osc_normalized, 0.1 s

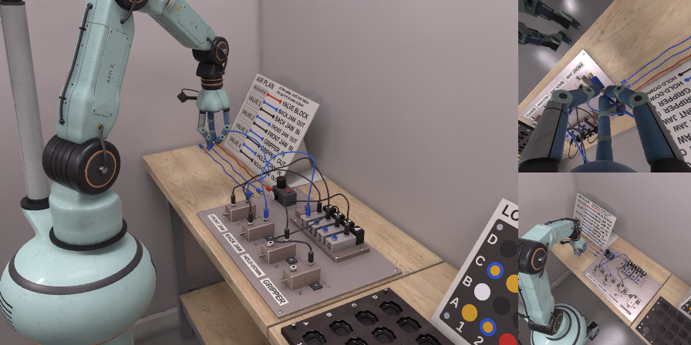R 409 154 208, -1 0 -100, 98 18 -1, 8, tips 0 -16 147, 9 5 147, -9 5 147. Camera -279 -1015 755, 53 73 -44, 81 -59 -2

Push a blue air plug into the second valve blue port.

[-0.004, -0.032, 0.046, -0.001, -0.007, 0.024, 0.93, 0.000, 0.000, 0.000, 0.000, 0.000, 0.000, 0.000, 0.000, 0.000]
